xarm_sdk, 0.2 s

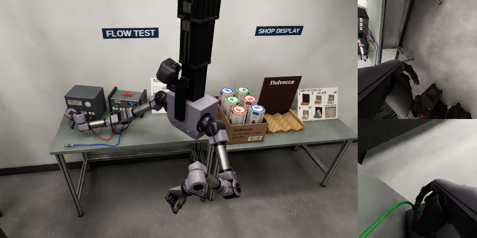R 465 -836 58, -30 -58 -76, 38 -80 47, 1, tips 15 34 108, 22 55 110, 5 45 63, -12 43 56, -28 40 51. L 513 358 166, 74 7 -67, 38 78 50, 13, tips 15 -27 108, 23 -66 110, 5 -43 74, -11 -40 66, -27 -38 59. Base. Camera 985 833 1191, -59 -56 -59, -71 71 3
right.set_servo_cartesian([464.7, -836.2, 57.7, 148.2, 27.4, 9.3])
right.set_gripper_position(12)
right.move_thumb(14.9, 33.5, 107.9)
right.move_index(21.6, 55.3, 110.3)
right.move_middle(5.0, 44.6, 62.9)
right.move_ring(-11.8, 42.7, 55.5)
right.move_little(-27.7, 39.9, 51.3)
left.set_servo_cartesian([513.4, 358.3, 165.9, 143.6, 33.4, 132.1])
left.set_gripper_position(112)
left.move_thumb(14.9, -27.0, 107.9)
left.move_index(22.6, -66.2, 109.8)
left.move_middle(5.0, -43.1, 73.6)
left.move_ring(-11.3, -40.0, 66.2)
left.move_little(-27.0, -37.6, 59.4)
base.move(0.0, 0.0, 0.0)

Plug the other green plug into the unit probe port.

right.set_servo_cartesian([463.0, -838.4, 58.1, 148.3, 27.3, 9.4])
right.set_gripper_position(0)
right.move_thumb(16.3, 39.5, 105.9)
right.move_index(20.6, 47.8, 105.7)
right.move_middle(5.0, 44.6, 62.8)
right.move_ring(-11.6, 42.3, 55.9)
right.move_little(-27.4, 39.6, 51.8)
left.set_servo_cartesian([513.9, 358.5, 166.3, 143.6, 33.4, 132.1])
left.move_thumb(14.8, -26.9, 107.9)
left.move_index(23.1, -66.8, 110.0)
left.move_middle(5.0, -43.1, 73.7)
left.move_ring(-11.5, -39.7, 65.7)
left.move_little(-27.3, -37.6, 59.5)
